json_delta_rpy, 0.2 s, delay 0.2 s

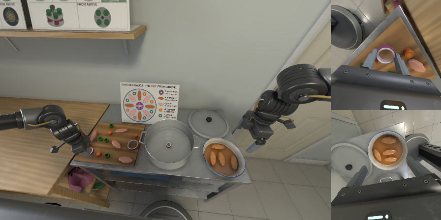R 439 -319 226, 0 0 -100, -100 2 0, 110. L 376 482 53, 0 0 -100, 80 60 0, 49. Base. Camera 132 9 665, 71 7 -70, 10 -99 0

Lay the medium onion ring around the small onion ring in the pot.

{"left": {"position": {"x": 10.6, "y": -42.7, "z": 15.8}, "grip": 0.39}}
